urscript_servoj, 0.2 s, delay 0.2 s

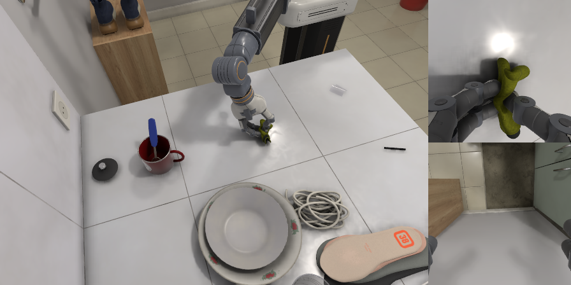R joints -20 106 261 0 -106 -70, 668 46 257, 0 0 -100, 0 100 0, 126, tips 0 -75 146, 12 74 147, -12 74 147. L joints 47 84 161 -19 -92 -65, 361 618 29, -34 12 -93, -88 30 36, 0, tips 0 11 145, 12 -6 146, -12 -6 146. Torso joints 607. Camera 599 1068 696, -12 -56 -82, -96 29 -6
servoj([-0.3454, 1.8438, 0.261, -0.0028, -1.8452, -1.2260]) # right
rq_move(0) # right
set_thumb([0.000, -0.075, 0.146]) # right
set_index([0.012, 0.074, 0.147]) # right
set_middle([-0.012, 0.074, 0.147]) # right
servoj([0.8219, 1.4613, 0.161, -0.3345, -1.6138, -1.1384]) # left
rq_move(255) # left
set_thumb([0.000, 0.011, 0.145]) # left
set_index([0.012, -0.006, 0.146]) # left
set_middle([-0.012, -0.006, 0.146]) # left
set_torso([0.607])

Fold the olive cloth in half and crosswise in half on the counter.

servoj([0.9163, 1.4790, 0.139, -0.0762, -1.5030, -1.2350]) # left
set_thumb([0.000, -0.012, 0.133]) # left
set_index([0.012, 0.011, 0.138]) # left
set_middle([-0.012, 0.011, 0.137]) # left
